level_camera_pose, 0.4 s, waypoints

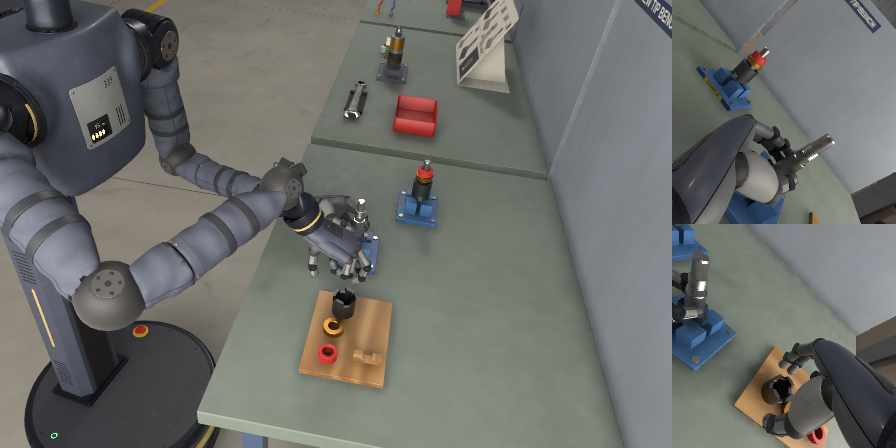R 58 708 747, 0 100 0, 100 0 -4, 62, tips 15 8 124, 24 86 125, 6 85 125, -10 40 66, -21 39 60. L 107 720 911, 60 4 -80, -80 -1 -61, 17, tips 14 -30 124, 23 -62 125, 6 -62 125, -10 -43 56, -22 -42 51. Base. Camera 797, 5 62 78, 100 -8 0
R514677437500600500600500496062t500500500i500500500m500500500r500500500l500500500 L527680478560504420420499439017t500500500i500500500m500500500r500500500l500500500 B500500500

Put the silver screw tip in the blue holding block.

R520677432500600500600500496062l500500499 L527680478561504420420499439003t506467486i498515494m500515493l501501501
